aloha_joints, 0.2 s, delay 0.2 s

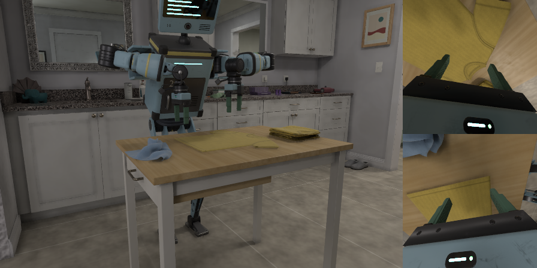R joints 119 41 -105 109 87 -77 -23, 475 -180 858, 0 0 -100, -100 -1 0, 89. L joints 117 28 -96 101 -91 84 -79, 488 94 893, 0 0 -100, -46 89 0, 89. Torso joints 403. Base. Camera 1597 -646 1017, -88 44 -18, 45 89 -1
[2.045, 0.480, -1.673, 1.765, -1.588, 1.471, -1.381, 0.81, 2.081, 0.709, -1.829, 1.897, 1.524, -1.337, -0.395, 0.81, 0.403, 0.000, 0.000, 0.000]

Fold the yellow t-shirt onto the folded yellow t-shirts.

[2.013, 0.524, -1.701, 1.792, -1.623, 1.437, -1.106, 0.74, 2.055, 0.699, -1.841, 1.881, 1.504, -1.322, -0.395, 0.74, 0.406, 0.000, 0.000, 0.000]
